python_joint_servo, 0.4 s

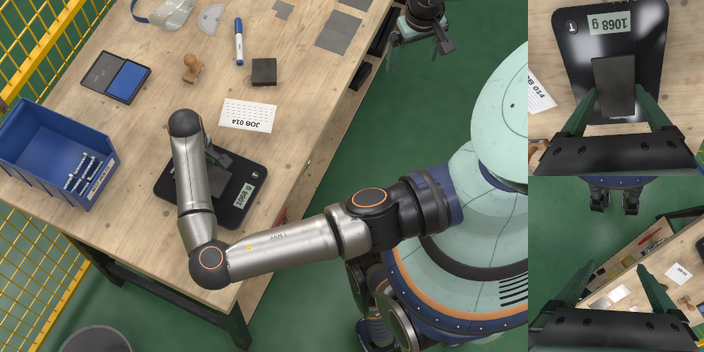R joints 117 6 -80 87 -63 103 -94, 346 30 239, 0 0 -100, 0 100 0, 80. L joints 51 92 -52 101 -89 90 -125, 347 500 32, 0 0 -100, -71 70 0, 70. Torso joints 329. Camera -310 489 1391, 41 -8 -91, -31 -95 -6
right.servo_j([2.043, 0.107, -1.393, 1.516, -1.101, 1.802, -1.634])
right.gripper.move(0.080)
left.servo_j([0.899, 1.602, -0.903, 1.757, -1.550, 1.564, -2.188])
left.gripper.move(0.070)
torso.move(0.329)

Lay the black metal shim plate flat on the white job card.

right.servo_j([2.044, 0.109, -1.392, 1.519, -1.100, 1.802, -1.633])
left.servo_j([0.915, 1.603, -0.881, 1.760, -1.544, 1.602, -2.185])
left.gripper.move(0.060)
